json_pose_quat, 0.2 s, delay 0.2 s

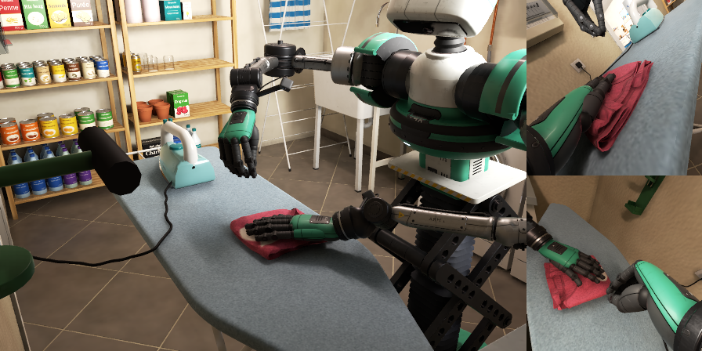R 506 -113 994, -7 20 -98, 77 64 8, 0, tips 14 43 123, 22 52 126, 4 50 125, -12 51 122, -28 53 109. L 489 18 842, 30 -32 -90, -63 64 -44, 30, tips 57 -103 74, 27 -143 97, 5 -153 102, -18 -145 97, -40 -123 85. Base. Camera 963 750 1388, -45 -80 -38, -87 50 -2
{"right": {"position": [0.506, -0.113, 0.994], "rotation": [0.076, -0.419, -0.902, -0.078], "gripper": 0.000, "thumb": [0.014, 0.043, 0.123], "index": [0.022, 0.052, 0.126], "middle": [0.004, 0.050, 0.125], "ring": [-0.012, 0.051, 0.122], "little": [-0.028, 0.053, 0.109]}, "left": {"position": [0.489, 0.018, 0.842], "rotation": [0.081, -0.367, 0.902, -0.212], "gripper": 0.030, "thumb": [0.057, -0.103, 0.074], "index": [0.027, -0.143, 0.097], "middle": [0.005, -0.153, 0.102], "ring": [-0.018, -0.145, 0.097], "little": [-0.040, -0.123, 0.085]}, "base": [0.000, 0.000, 0.000]}

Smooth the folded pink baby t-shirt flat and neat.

{"right": {"thumb": [0.014, 0.045, 0.123], "index": [0.022, 0.050, 0.125], "middle": [0.004, 0.049, 0.124]}, "left": {"position": [0.489, 0.017, 0.824], "rotation": [0.081, -0.368, 0.902, -0.211], "gripper": 0.029, "thumb": [0.055, -0.104, 0.074], "index": [0.026, -0.143, 0.097], "middle": [0.004, -0.152, 0.103]}}
